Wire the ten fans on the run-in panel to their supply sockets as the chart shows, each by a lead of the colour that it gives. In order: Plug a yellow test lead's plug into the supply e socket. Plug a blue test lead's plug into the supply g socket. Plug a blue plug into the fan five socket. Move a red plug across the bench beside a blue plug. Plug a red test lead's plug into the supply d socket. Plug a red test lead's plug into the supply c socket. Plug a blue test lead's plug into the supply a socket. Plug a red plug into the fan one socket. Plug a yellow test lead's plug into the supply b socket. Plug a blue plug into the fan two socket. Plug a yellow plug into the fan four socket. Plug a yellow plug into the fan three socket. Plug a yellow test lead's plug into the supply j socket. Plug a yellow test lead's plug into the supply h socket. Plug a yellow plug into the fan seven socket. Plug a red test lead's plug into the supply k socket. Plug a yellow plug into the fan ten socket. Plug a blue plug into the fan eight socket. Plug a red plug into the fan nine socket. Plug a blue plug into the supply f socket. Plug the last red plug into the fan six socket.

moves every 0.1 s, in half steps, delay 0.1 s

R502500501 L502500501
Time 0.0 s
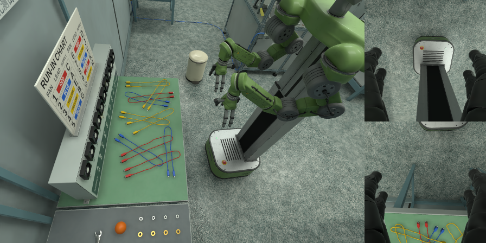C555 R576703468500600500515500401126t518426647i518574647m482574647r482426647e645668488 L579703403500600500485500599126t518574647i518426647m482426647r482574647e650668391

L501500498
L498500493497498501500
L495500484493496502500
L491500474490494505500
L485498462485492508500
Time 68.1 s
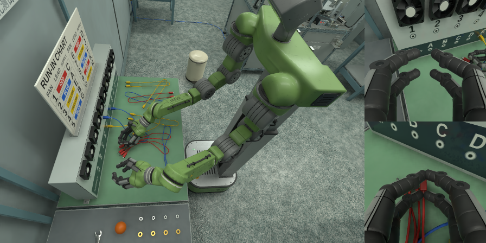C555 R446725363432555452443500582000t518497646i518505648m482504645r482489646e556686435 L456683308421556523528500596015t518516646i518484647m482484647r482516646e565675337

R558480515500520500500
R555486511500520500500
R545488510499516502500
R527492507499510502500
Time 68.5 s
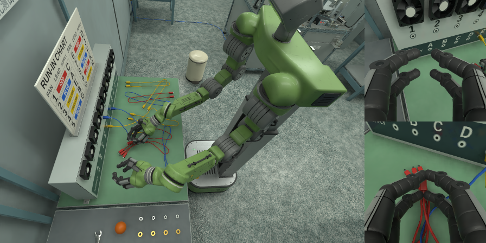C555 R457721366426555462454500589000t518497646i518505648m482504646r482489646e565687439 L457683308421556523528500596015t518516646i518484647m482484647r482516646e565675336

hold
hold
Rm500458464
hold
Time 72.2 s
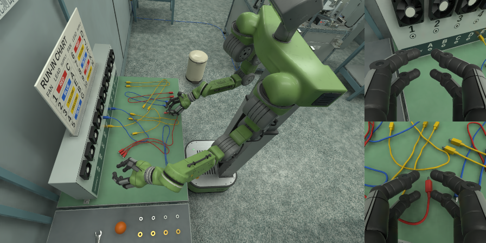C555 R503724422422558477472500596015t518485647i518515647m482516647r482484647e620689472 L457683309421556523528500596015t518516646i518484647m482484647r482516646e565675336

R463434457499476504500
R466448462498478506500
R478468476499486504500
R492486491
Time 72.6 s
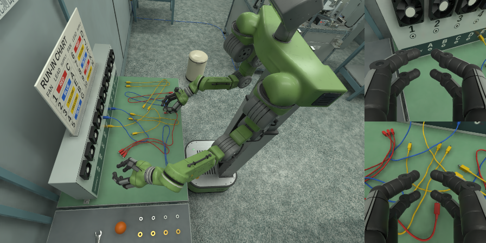C555 R496711414424554465458500591015t518485647i518516647m482516647r482484647e613691465 L457683308421556523528500596015t518516646i518484647m482484647r482516646e565675336

hold
hold
hold
R483504474500496500500e468522494 Le500498500
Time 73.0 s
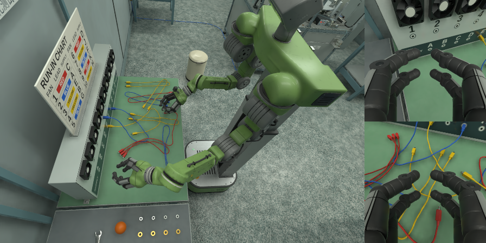C555 R495710413424554464457500590015t518485647i518516647m482516647r482484647e612691465 L457683309421556523528500596015t518516646i518484647m482484647r482516646e565675336

R461508444500492500500
R442512418501490498500
R432512403501488498500
R429514393500486500500
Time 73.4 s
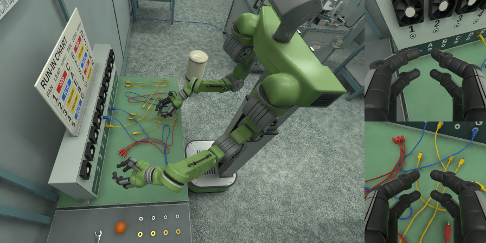C555 R486712400427555460452500588015t518485647i518516647m482516647r482484647e595697460 L457683309421556523528500596015t518516646i518484647m482484647r482516646e565675337

R429514393500484500500
R429514393500484500500
R429514393498486499500
R429518393497486501500
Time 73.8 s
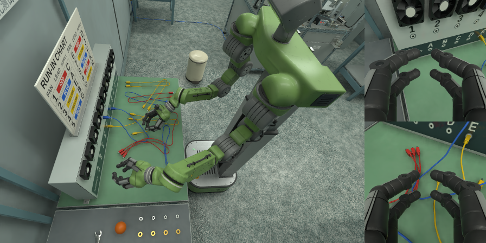C555 R472715380431555454444499583015t518485647i518516647m482516647r482484647e578699450 L457683308421556523528500596015t518516646i518484647m482484647r482516646e565675337

R429524401497486501500
R431532427499490502500
R433538460500494500500
R436526490
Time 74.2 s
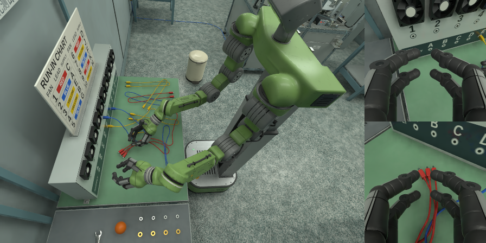C555 R455722358435555447437499577015t518485647i518516647m482516647r482484647e557696435 L457683308421556523528500596015t518516646i518484647m482484647r482516646e565675337

R443508507
R465500510
hold
hold
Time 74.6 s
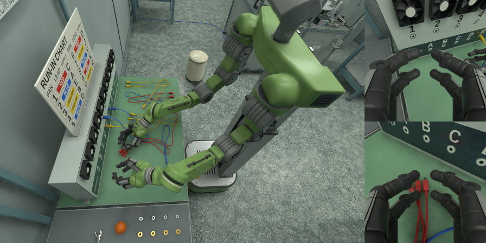C555 R445724358436555447436500577015t518485647i518516647m482516647r482484647e551694433 L457683308421556523528500596015t518516646i518484647m482484647r482516646e565675337

hold
hold
R491510503499494502500e489486501 Le500490500
R482522503497490501500e479486500
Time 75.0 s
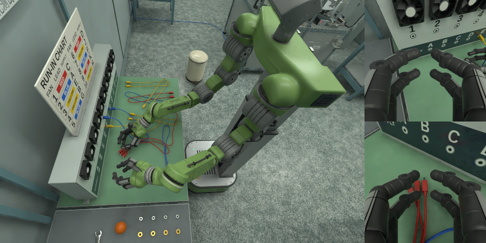C555 R445724358436555447436500577015t518485647i518516647m482516647r482484647e551694433 L457683308421556523528500596015t518516646i518484647m482484647r482516646e565675337

R483526501498492499500e478492497
R492526499e487504496 Le498502499
R496510499
hold
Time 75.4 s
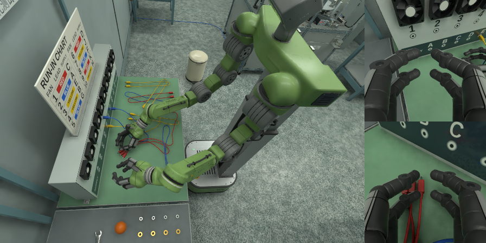C555 R441730358438554443432500573015t518485647i518516647m482516647r482485646e547693432 L457683308421556523528500596015t518516646i518484647m482484647r482516646e565674337

R508502496
R511502491
R514502490
R514502490r500498501
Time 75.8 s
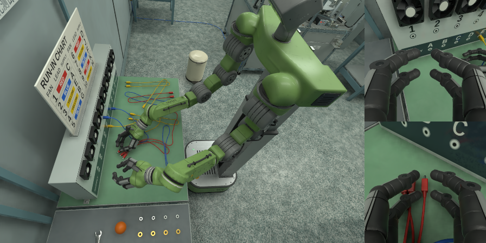C555 R443730357438554443432500573015t518485647i518516647m482516647r482486646e548693432 L457683308421556523528500596015t518516646i518484647m482484647r482516646e565674337

Rr500498501
Rr500498501
R498502506r500498501
R495506509t500503500i500497500m500496500r500502501
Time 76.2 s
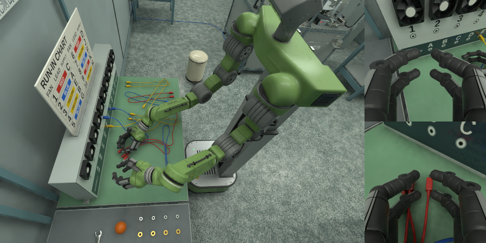C555 R444730355438554443432500573015t518485647i518516647m482516647r482485647e548693432 L457683308421556523528500596015t518516646i518484647m482484647r482516646e565674337

Rt500506500i500495500m500495500r500505500
Rm500495500
Rt500506500i500495500m500495500r500507499
Rt500506500i500495500m500495500r500507499
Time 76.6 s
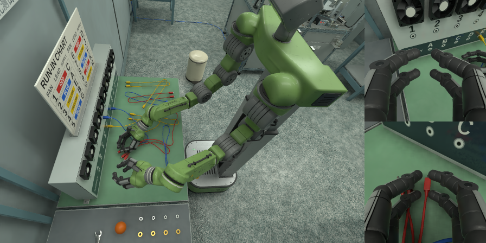C555 R443730356438554443432501573005t518490647i518511647m482511647r482486647e548693432 L457683308421556523528500596015t518516646i518484647m482484647r482516646e565674337

Rt500506500i500495500m500495500r500507499
Rt500506500i500495500m500494500r500506500
Rt500505499i500494499m500500499r500501499
Rt500505499i500493499m500500499
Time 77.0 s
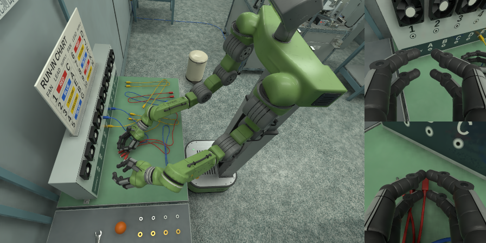C555 R443730356438554443432501574000t518496648i518509648m482508648r482489648e548693432 L457683308421556523528500596015t518516646i518484647m482484647r482516646e565674337

Ri500492499
Rt500506497i500492496m500493497r500507497
Rt500517490i500477486m500478489r500523489
Rt500528481i500462472m500463476r500538476
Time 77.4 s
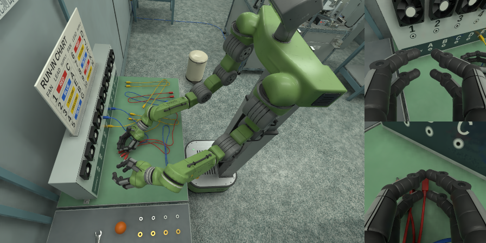C555 R443730356438554443432500574000t518496648i518508648m482508646r482490646e548693432 L457683308421556523528500596015t518516646i518484647m482484647r482516646e565674337

Rt500535473i500453460m500455463r500546464
Rt500534474
Rt500533475
hold
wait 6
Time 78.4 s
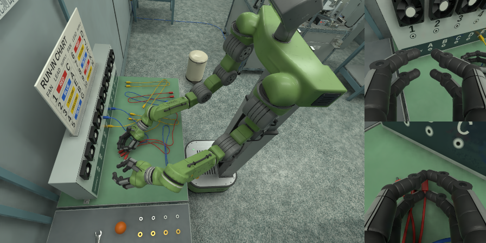C555 R443730356438554443432500574000t518498646i518507647m482507646r482492646e548693432 L457683308421556523528500596015t518516646i518484647m482484647r482516646e565674337

R504476506503502499500
R506450508504506499500
R501434511511520499500
R494444517518536497500
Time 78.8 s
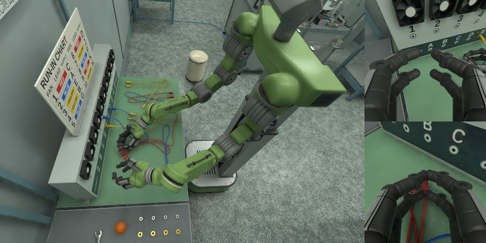C555 R443723358435557449437498578000t518498646i518507647m482507646r482492646e549691431 L457683308421556523528500596015t518516646i518484647m482484647r482516646e565674337

R490464526523546499500
R485486533524550504500
R482498536520550509500
R482502536519550512500
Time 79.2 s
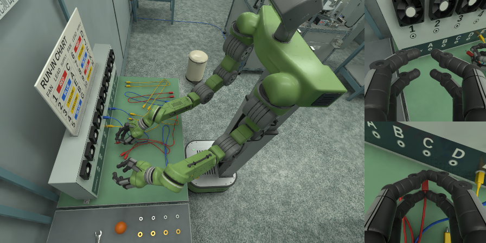C555 R440719365423561482466484593000t518498646i518507647m482507646r482492646e548687425 L457683308421556523528500596015t518516646i518484647m482484647r482516646e565674337

R488500532515542513500
R492500525511530512500
R498498514506516508500
hold
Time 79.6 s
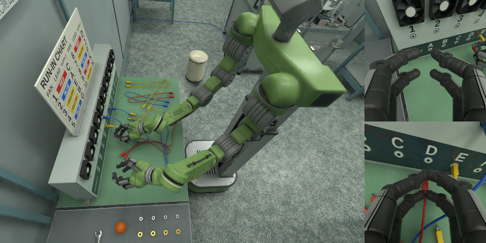C555 R437720370417556505488475596000t518498646i518507647m482507646r482492646e547686420 L457683308421556523528500596015t518516646i518484647m482484647r482516646e565674337

R501498503
hold
hold
hold
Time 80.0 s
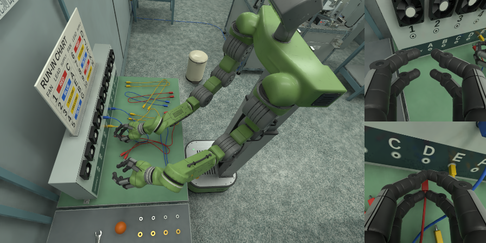C555 R437720370417555506490474596000t518498646i518507647m482507646r482492646e546686419 L457683308421556523528500596015t518516646i518484647m482484647r482516646e565674337

hold
R487498500501504498500
R471498499501506496500
R465498499500508494500
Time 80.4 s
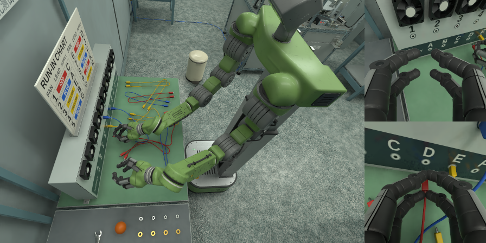C555 R434720370418556508492474596000t518498646i518507647m482507646r482492646e543683417 L457683308421556523528500596015t518516646i518484647m482484647r482516646e565674337

R466500500500506494500
R477498499501504496500
R487498500
R491498501
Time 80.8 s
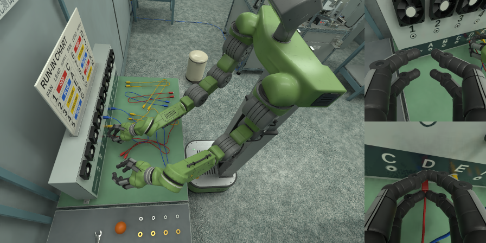C555 R429720369420559511494473596000t518498646i518507647m482507646r482492646e538679414 L457683308421556523528500596015t518516646i518484647m482484647r482516646e565674337

R493498502
R495498503
hold
R497498501
